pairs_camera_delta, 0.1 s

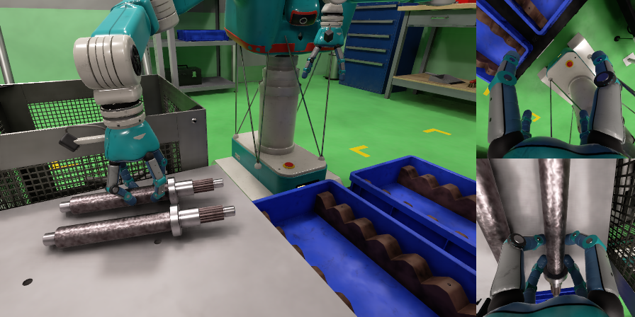R -163 57 473, 6 89 46, 55 -41 73, 38, tips 0 -26 122, 25 0 122, 0 25 122, -26 0 122. L 261 -259 827, -1 90 45, -90 19 -40, 126, tips 0 73 123, 73 0 123, 0 -73 123, -73 0 123. Camera 745, 1 -89 -45

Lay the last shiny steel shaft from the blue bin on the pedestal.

R: position x=+0 y=+4 z=+2 rotation rx=+0.1 ry=+0.0 rz=-0.1 grip=-15 thumb thumb_x=+0 thumb_y=+23 thumb_z=-12 index index_x=-33 index_y=+2 index_z=-20 middle middle_x=+1 middle_y=-34 middle_z=-21 ring ring_x=+34 ring_y=+2 ring_z=-21 | L: position x=+0 y=+0 z=+0
